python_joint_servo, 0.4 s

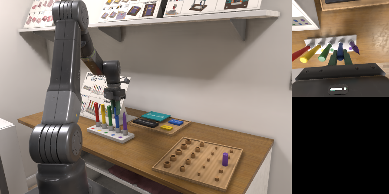R joints -34 39 82 0 59 34, 522 236 136, 0 0 -100, 1 -100 0, 20. Torso joints 480. Base. Camera -267 -615 529, 74 61 -27, 63 -78 -4
arm.servo_j([-0.598, 0.676, 1.433, -0.001, 1.031, 0.593])
arm.gripper.move(0.020)
torso.move(0.480)
base.move(0.000, 0.000, 0.000)

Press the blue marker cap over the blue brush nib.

arm.servo_j([-0.596, 0.686, 1.436, 0.000, 1.020, 0.591])
arm.gripper.move(0.000)
